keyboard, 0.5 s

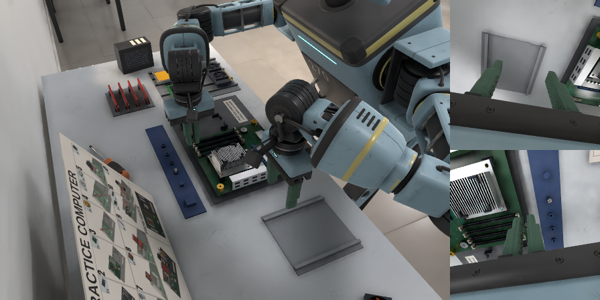R -94 619 741, 0 100 0, -92 0 -40, 8. L 105 578 527, 0 100 0, -40 0 91, 67. Base. Camera 732, -1 66 75, 100 2 0

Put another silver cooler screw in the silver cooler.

R> d76 r3 s17 x3
